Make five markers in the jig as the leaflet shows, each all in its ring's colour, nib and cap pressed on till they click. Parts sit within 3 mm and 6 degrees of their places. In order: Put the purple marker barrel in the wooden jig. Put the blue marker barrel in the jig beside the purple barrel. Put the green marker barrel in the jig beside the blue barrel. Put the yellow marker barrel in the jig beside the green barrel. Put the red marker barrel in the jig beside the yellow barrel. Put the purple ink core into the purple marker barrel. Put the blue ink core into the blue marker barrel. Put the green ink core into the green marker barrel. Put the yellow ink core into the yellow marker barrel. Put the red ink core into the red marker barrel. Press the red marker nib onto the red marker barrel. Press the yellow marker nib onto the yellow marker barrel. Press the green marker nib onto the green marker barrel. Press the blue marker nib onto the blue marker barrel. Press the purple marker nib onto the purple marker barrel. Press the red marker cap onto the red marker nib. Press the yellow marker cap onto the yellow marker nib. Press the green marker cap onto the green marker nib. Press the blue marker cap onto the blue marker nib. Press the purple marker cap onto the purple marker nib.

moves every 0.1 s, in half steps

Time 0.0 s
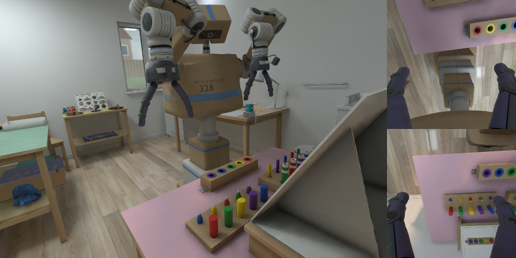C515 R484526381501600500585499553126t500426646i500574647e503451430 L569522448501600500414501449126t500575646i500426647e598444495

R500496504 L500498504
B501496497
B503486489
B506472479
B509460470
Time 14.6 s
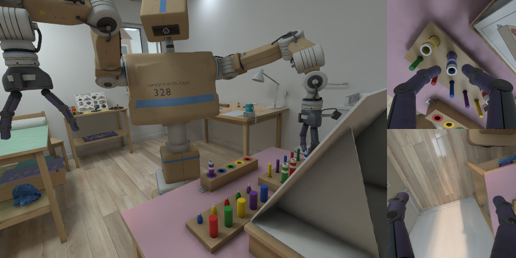C515 R408526363501600500596499528126t500426646i500574647e439451406 L599570407501600501484501401030t500524646i500476647e603475456

L498528502
L498512502t500494500i500505500
L496502502t500494500i500506500
Lt500494500i500505500
Lt500494500i500506500
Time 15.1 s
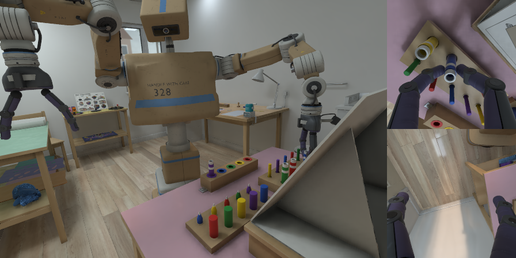C515 R408526363501600500596499528126t500426646i500574647e439451406 L599573407501600501484501401015t500515647i500483647e603478455

Lt500497498i500505498
Lt500493496i500512495
L500496502t500489495i500517492
L500480502t500489495
L500458502t500488495i500516493
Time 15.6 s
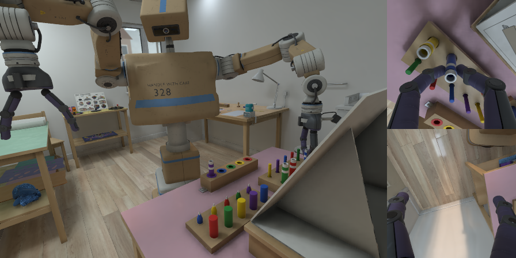C515 R408526363501600500596499528126t500426646i500574647e439451406 L599571406501600500484501401012t500514646i500485646e603477455

L496432502i500516494
L490414503
L468414502
L440424499
L414454499e469464482
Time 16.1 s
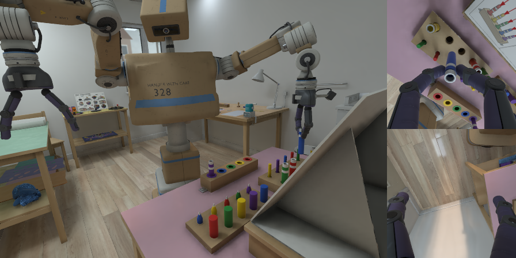C515 R408526363501600500596499528126t500426646i500574647e439451406 L590552406501600500484500401012t500514646i500484646e602466458

L400482498
L396502500
L392510500
L392514500
L392512500
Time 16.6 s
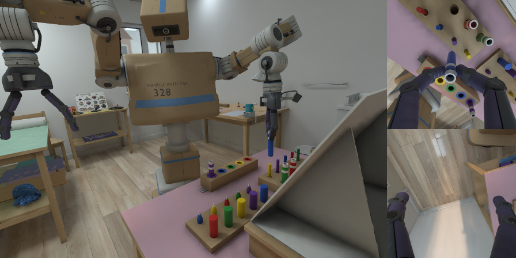C515 R408526363501600500596499528126t500426646i500574647e439451406 L563553406501600501484501401012t500514646i500484646e592464449

L394514500
L398514498
L398512500e435506456
L396512502e432504460
L400512500
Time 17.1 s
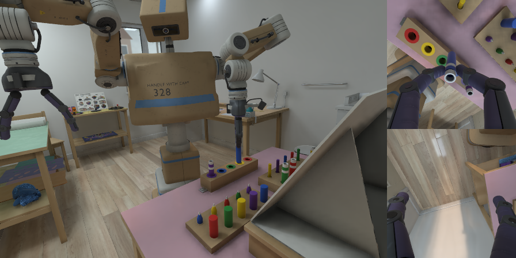C515 R408526363501600500596499528126t500426646i500574647e439451406 L536557405501600501484501401012t500514646i500484646e576466437

L410516499
L434518500
L460518502
L482510503
hold
